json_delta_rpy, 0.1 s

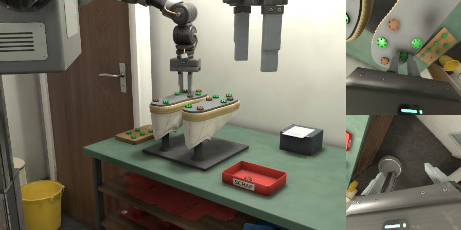R 436 -408 440, 0 0 -100, 0 -100 0, 110. L 484 488 211, 0 0 -100, -91 42 0, 21. Camera 245 -949 508, 13 96 -26, 99 -13 -2

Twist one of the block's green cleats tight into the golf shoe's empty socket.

{"left": {"position": {"x": 0.0, "y": 0.0, "z": -0.3}, "rotation": {"roll": 0.0, "pitch": -0.1, "yaw": -11.7}, "grip": 0.00}}
